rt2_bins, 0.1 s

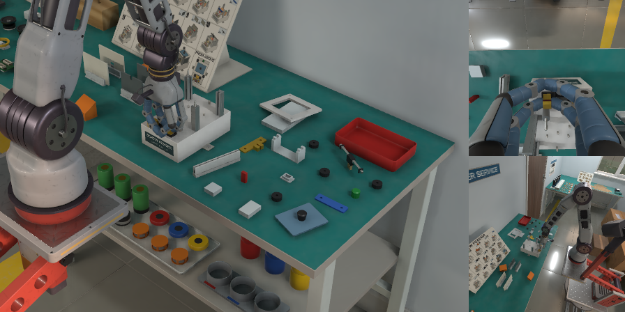R 646 7 88, 2 0 -100, 0 100 0, 0, tips 18 -7 143, 18 2 141, -18 12 145, -18 -11 145. Base. Camera -389 -1053 1100, 62 51 -59, 64 -76 2

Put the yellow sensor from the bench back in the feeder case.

0 128 128 128 128 128 128 255 128 128 128 128 128 128 128 128 128 128 128 128 128 128 128
